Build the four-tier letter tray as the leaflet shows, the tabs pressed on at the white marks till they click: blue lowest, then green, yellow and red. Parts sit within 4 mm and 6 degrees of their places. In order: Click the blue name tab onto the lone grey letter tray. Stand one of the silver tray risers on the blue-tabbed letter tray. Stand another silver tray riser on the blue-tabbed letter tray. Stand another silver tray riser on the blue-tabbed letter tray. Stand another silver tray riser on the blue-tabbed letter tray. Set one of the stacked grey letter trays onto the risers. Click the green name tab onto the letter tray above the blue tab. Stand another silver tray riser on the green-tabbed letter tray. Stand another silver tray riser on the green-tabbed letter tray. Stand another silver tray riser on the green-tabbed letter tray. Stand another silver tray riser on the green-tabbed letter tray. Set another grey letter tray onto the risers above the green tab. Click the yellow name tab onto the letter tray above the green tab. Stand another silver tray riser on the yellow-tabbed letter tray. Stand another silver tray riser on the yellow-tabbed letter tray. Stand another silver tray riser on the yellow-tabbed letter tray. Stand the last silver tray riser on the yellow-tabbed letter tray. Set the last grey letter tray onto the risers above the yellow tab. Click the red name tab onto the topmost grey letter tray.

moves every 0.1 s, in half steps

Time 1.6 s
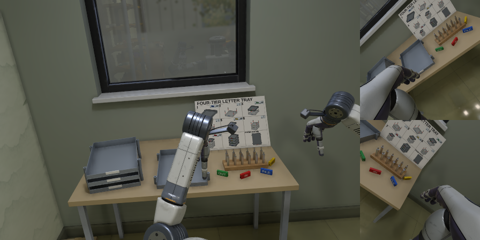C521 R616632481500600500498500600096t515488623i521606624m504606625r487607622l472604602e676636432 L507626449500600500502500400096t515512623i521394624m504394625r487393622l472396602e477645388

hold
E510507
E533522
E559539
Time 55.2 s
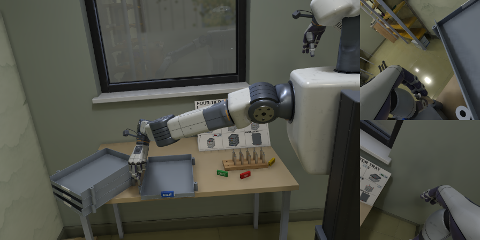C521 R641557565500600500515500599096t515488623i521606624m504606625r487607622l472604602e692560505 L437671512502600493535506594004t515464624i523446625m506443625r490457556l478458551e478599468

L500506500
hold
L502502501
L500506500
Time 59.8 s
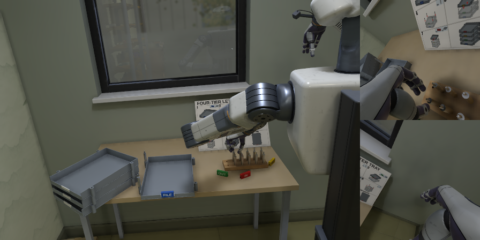C521 R641557565500600500515500599096t515488623i521606624m504606625r487607622l472604602e692560505 L555669552496600503577505436023t515473625i524434625m506434626r490460566l479461560e504617493

hold
hold
hold
L502522501501500498500
L501542503t500494500i500503501m500505500
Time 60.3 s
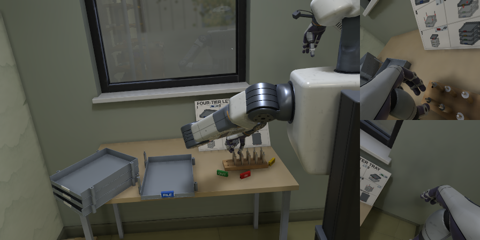C521 R641557565500600500515500599096t515488623i521606624m504606625r487607622l472604602e692560505 L555670552496600503577505436023t515473625i524434625m506434626r490460566l479461560e504617493

L501552503
L501544503t500494500i500505500m500506500e508510497
L500528500t500495500i500507500m500506500e504504500
Lt500495500i500506500m500506500
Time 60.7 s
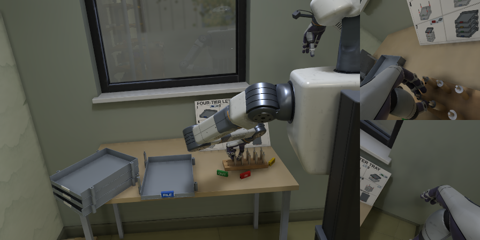C521 R641557565500600500515500599096t515488623i521606624m504606625r487607622l472604602e692560505 L555679552497600503577504436012t515466625i524438626m506440626r490460566l479461560e505620492

Lt500495500i500506500m500506500
Lt500500499i500507499m500500499
Li500507499
Lt500492498i499502499m500505498
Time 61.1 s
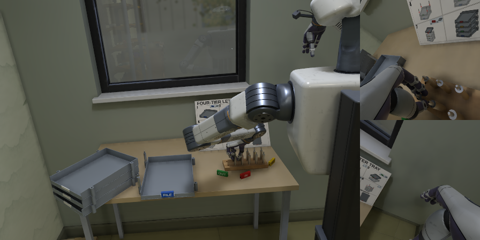C521 R641557565500600500515500599096t515488623i521606624m504606625r487607622l472604602e692560505 L555679552497600503577505436007t515466625i524447626m506442626r490460566l479461560e505620492

Lt501486497i499501499m500508498r500500497l501500497
hold
Li499503499m499508497r500500497
L500488500r500500497l501500497
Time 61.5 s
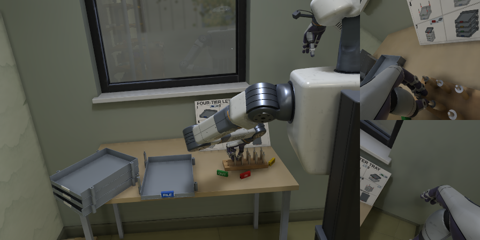C521 R641557565500600500515500599096t515488623i521606624m504606625r487607622l472604602e692560505 L555679552497600503577505436004t516463625i524445626m507442627r490460563l479461557e505620492

L497464501r500500497
L479446508m500508496r500500497
L448442516r500500497l500500498
L418456523
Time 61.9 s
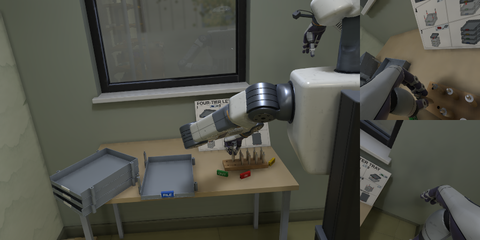C521 R641557565500600500515500599096t515488623i521606624m504606625r487607622l472604602e692560505 L550670554497600503577505436004t516463625i523445626m506443626r491460560l479461554e501616492

L401472531e443450475
L396484533t499490496r499499498l500499499e445450472
L393486534e452454471
L394488532e456458471
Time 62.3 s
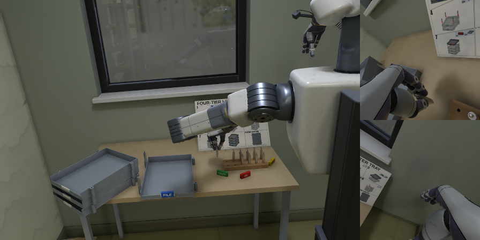C521 R641557565500600500515500599096t515488623i521606624m504606625r487607622l472604602e692560505 L530666560497600503577504436004t516463625i523446626m506443626r490459557l479460552e490606486

L394488532501502503500t499489497r500499499l500499499
L397492531
L400498530t499488496r500499499l500499499
L417512525t499489497r500498499l500499499
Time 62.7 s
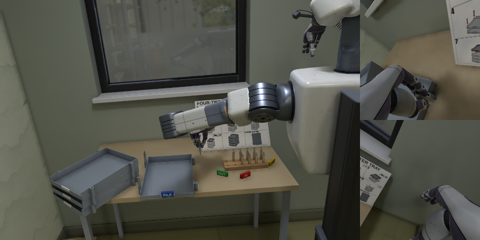C521 R641557565500600500515500599096t515488623i521606624m504606625r487607622l472604602e692560505 L509664566496600503576505436004t516463625i523446626m506443626r490458557l478459551e484600481

L446526517t499488496
L477528507t499487495i499504498m499509496
L493518501t499488496i500503498m499508496
L500506500t499490497i500503499m500508497
